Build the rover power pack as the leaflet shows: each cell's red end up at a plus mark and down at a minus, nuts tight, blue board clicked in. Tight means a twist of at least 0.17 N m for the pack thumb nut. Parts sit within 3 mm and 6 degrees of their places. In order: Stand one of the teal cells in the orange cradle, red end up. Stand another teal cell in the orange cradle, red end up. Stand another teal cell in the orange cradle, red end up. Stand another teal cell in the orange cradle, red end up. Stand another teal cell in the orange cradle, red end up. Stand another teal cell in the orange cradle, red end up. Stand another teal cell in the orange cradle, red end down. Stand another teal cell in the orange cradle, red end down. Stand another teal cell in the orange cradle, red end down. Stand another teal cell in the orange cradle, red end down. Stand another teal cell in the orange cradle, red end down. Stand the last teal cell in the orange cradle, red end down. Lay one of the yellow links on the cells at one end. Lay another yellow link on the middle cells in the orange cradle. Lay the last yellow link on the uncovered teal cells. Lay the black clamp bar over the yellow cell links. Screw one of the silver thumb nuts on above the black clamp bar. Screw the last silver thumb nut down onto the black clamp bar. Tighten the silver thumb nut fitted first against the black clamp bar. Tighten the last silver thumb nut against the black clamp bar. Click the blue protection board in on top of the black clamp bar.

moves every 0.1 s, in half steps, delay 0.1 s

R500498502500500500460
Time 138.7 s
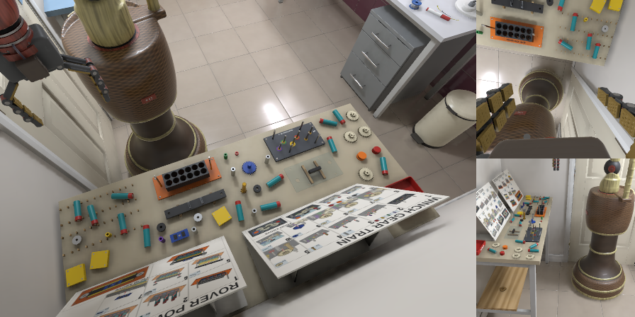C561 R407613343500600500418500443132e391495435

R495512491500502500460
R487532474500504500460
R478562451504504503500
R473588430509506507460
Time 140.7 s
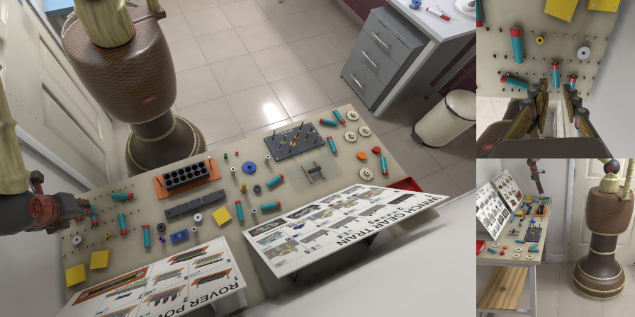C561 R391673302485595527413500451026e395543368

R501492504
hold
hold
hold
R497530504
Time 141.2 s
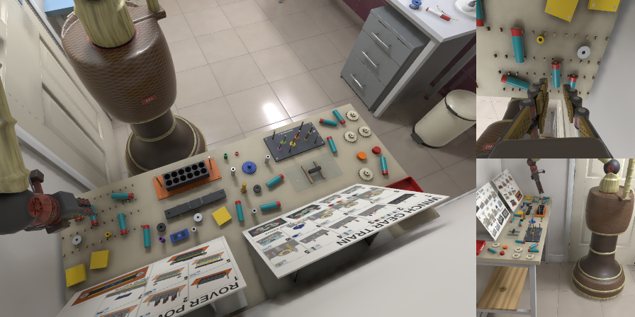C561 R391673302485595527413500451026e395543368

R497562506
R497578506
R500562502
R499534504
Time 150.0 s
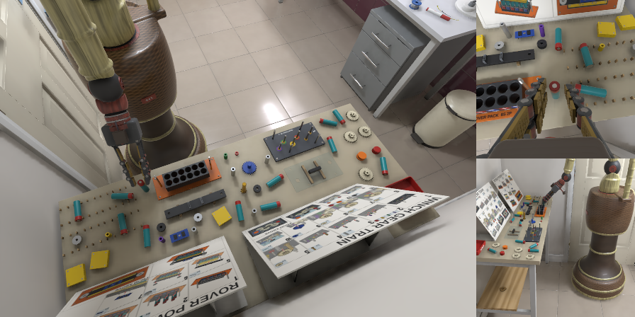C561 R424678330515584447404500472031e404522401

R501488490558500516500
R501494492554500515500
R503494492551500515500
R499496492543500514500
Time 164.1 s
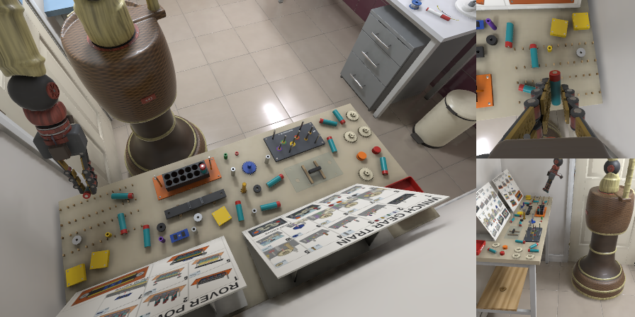C561 R395664318503592460405490470017e390513404

R522496517480500497500
R528498516477500493500
R534500517471500490500
R538500519469498490500
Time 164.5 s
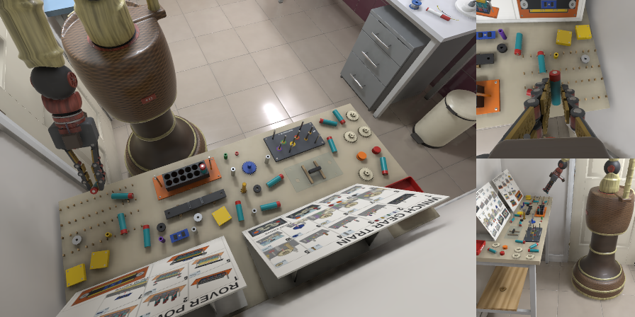C561 R401664321506583444405488472017e392514410

R538500521469498490500
R544498522463498487500
R554502521458498482500
R563504512454496480500
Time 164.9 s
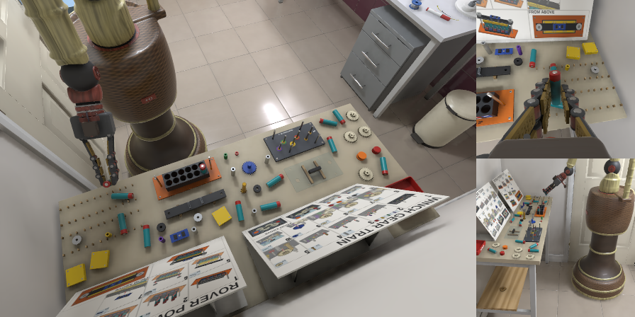C561 R411664325513565425404490474017e396520409

R566510503456494478500
R557524513460492479500
R542540532464492479500
R523554537468496482500
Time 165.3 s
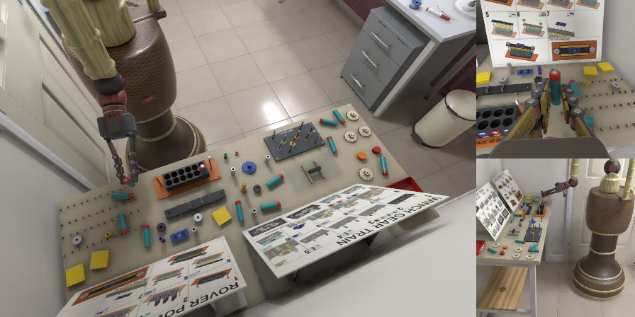C561 R422668327523542412404495473017e402533403

R509562525472498484500
R502566514481500489500
R499562506493500495500
R497538504
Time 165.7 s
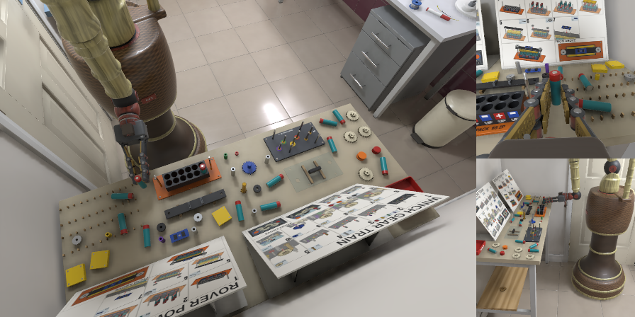C561 R424681332527524407404500472017e406558393

R498514502
hold
hold
hold
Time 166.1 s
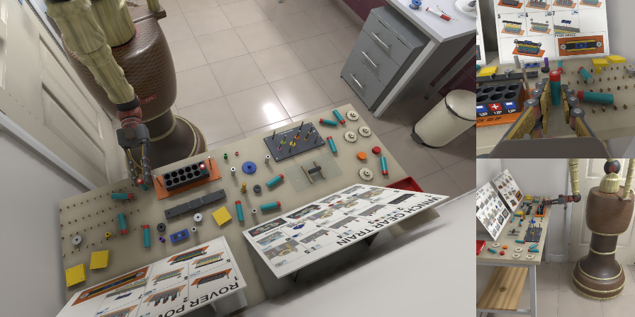C561 R424685332527524407404500472017e407564391

hold
R498498500
hold
hold
Re486502547
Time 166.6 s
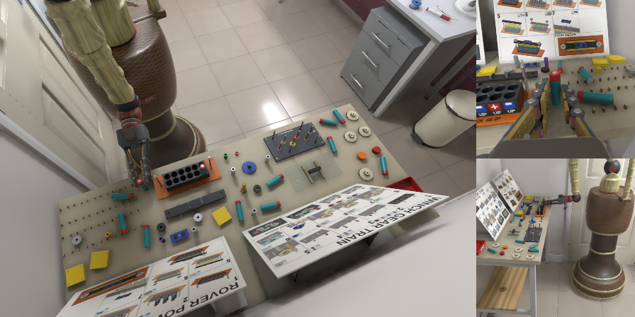C561 R424685331527524407404500472017e407564390

Re486502547
hold
hold
Re496502512
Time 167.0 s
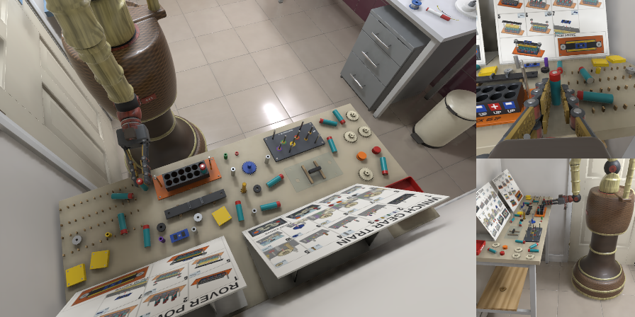C561 R424685332527524407404500472017e405564395

R500500500
R500504502
R499506504e506514487
R500508502e505514480
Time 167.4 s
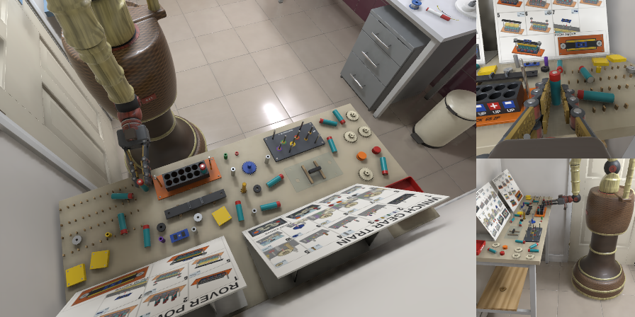C561 R424686332527524407404500472017e406565395

R498506500e504514484
R498496502e500500502
hold
hold
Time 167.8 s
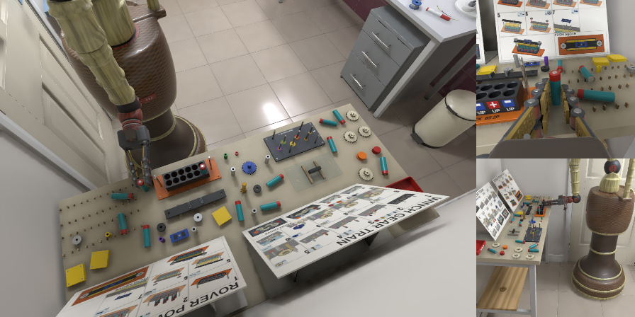C561 R424686332527524407404500472017e406566394

hold
hold
hold
R500498502500500500514
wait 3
R498496500
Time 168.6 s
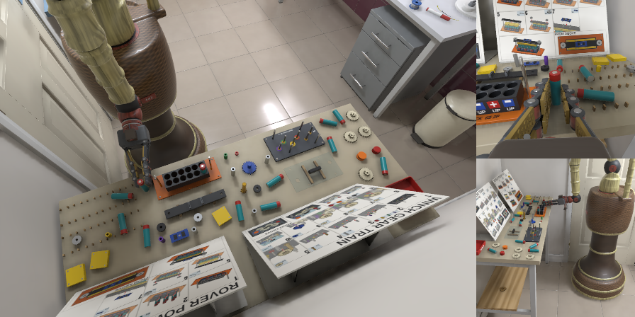C561 R424686332527524407404500472021e406565394

hold
R500494500502500500500
R500490500516500504500
R500484500529500508500
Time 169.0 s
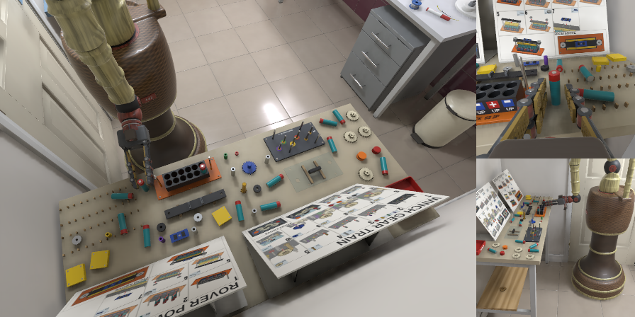C561 R424686331527526407404500472031e406562395

R500480500541500511500
R502480500549500514500
R503476496554500515500
R503476494560500518500
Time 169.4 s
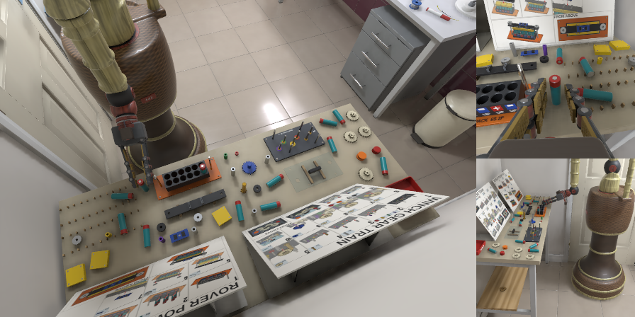C561 R424683331524550417404500472031e404545399

R501478494562500518500
R501480494564500518500
R501482494564500518500
R503484492562500518500
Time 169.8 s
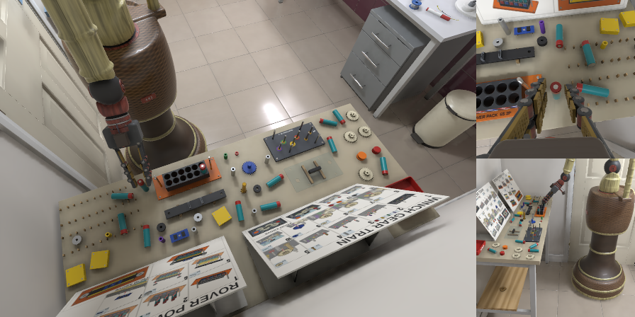C561 R425680330516582445404500472031e403525405

R503488492558500516500
R501490492553502515500
R501492494545502512500
R499494496535500511500
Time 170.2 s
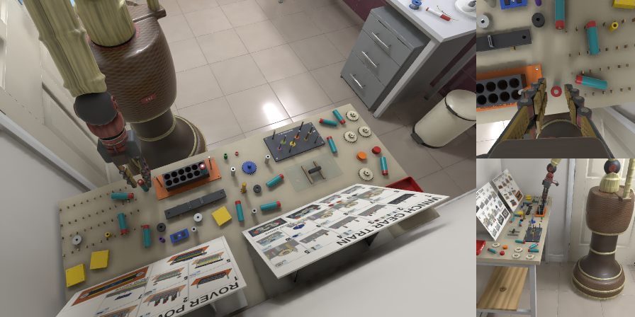C561 R425677328504599487404500473031e406524395

R500496498519500507500
R500496502508500503500
hold
R500498502
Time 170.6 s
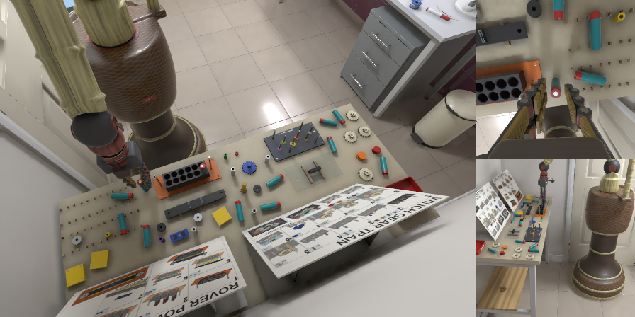C561 R425677327500600500404500473031e407526392

R500498500498500500469
hold
hold
hold
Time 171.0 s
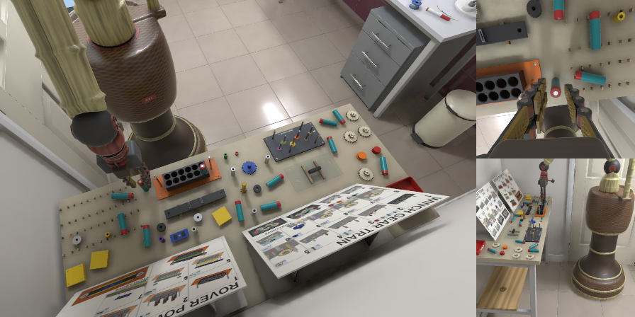C561 R425677327500600500404500473031e407526392

hold
hold
hold
hold
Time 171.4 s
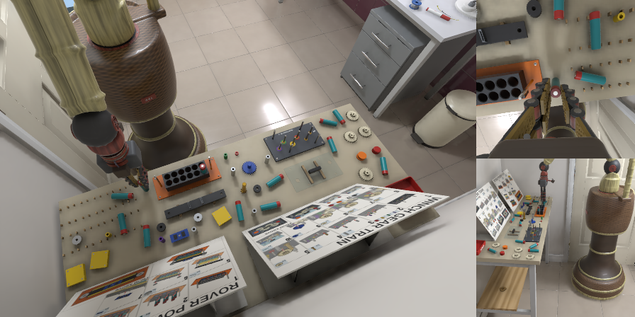C561 R425677327500600500404500473017e407526392

R500490502
R499466504
R499434504
R499396504500504500500
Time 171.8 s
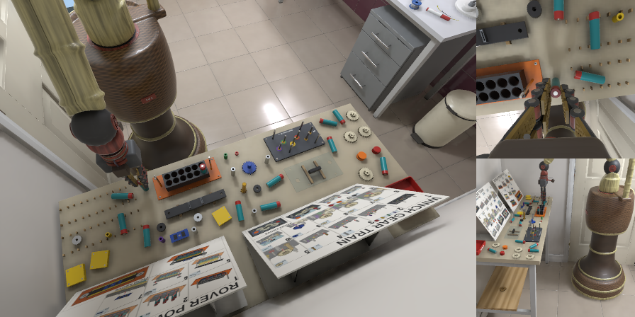C561 R425673327500600499404500472016e406522395

R505382505502506500500
R525398509502502500500
R553432513502496500500
R592466522502490500500
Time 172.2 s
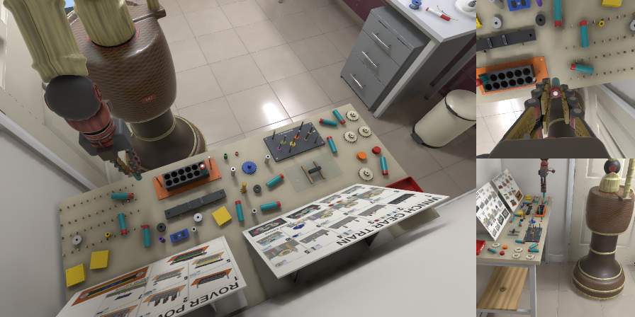C561 R428653329500600499403500474016e405513405

R620486526500486500500
R627500533500484500500
R615508529500486498500
R582534523501490496500
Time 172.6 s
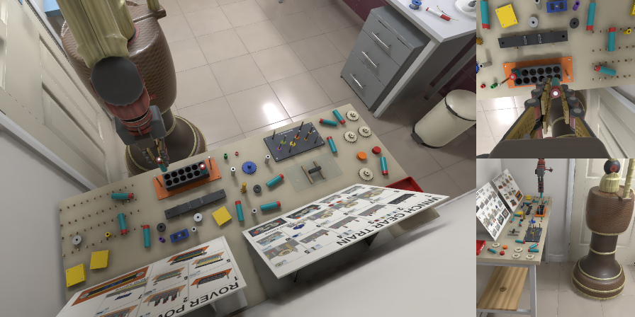C561 R452651334499600500406499465016e416515406

R547560512
R517574506
R502566502
R496538501
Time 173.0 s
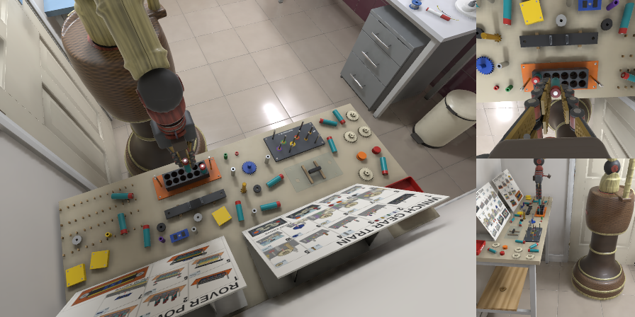C561 R462663336500600500408500462016e423522401

hold
hold
hold
hold
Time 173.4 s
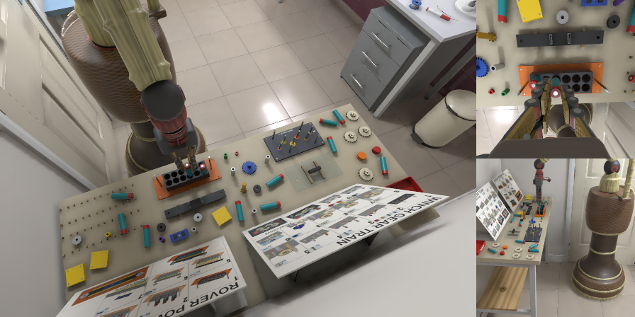C561 R462666336501600500407500462016e423522401

hold
R496498499
R496498499
hold
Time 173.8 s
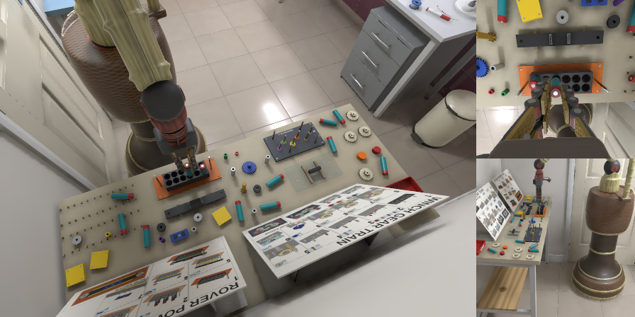C561 R462666336500600500407500462016e423522401

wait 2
R498500500
R498502498
R498504498
R498506500
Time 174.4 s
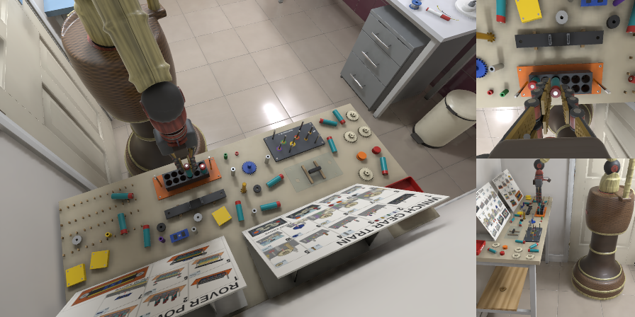C561 R462667336500600500407500462016e423523400

R498508502
R498510502
R498508502
R498508502
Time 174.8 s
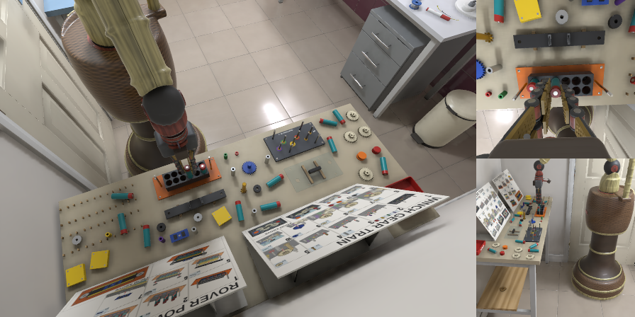C561 R462669336500600500407500462016e423524399

R498506502
R498506502500500500510
R498502500500500500507
hold
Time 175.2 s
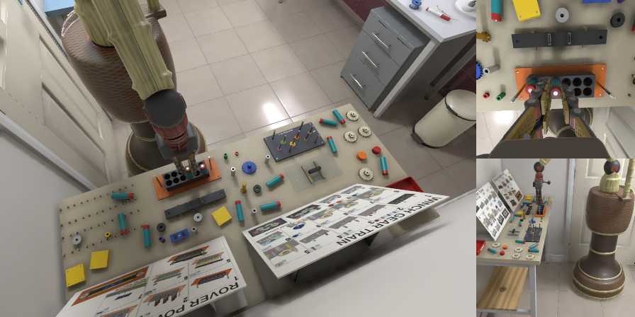C561 R462672336500600500407500462016e424525398

hold
hold
hold
R498498502
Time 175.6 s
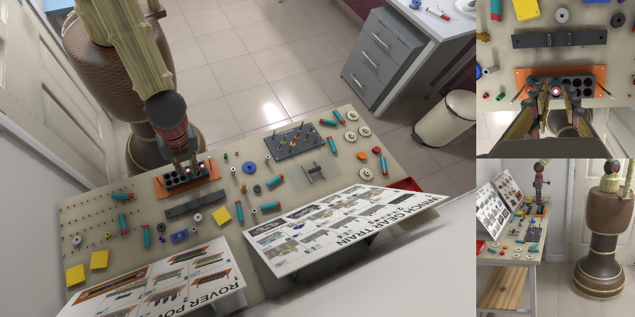C561 R462672335500600500407500462024e424526398

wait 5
R498496502
R497496504
hold
R498496502
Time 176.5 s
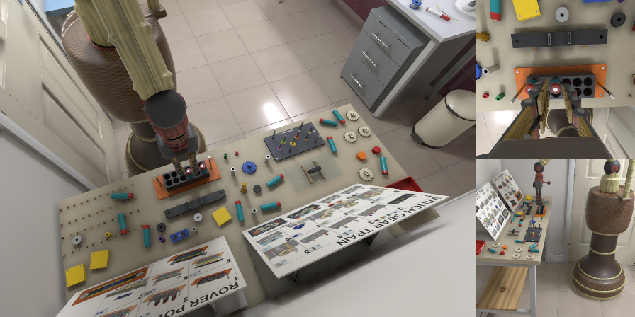C561 R462672336500600500407500462024e424525398

hold
hold
R496482499
R494458497500500500504
R478444485502502502500
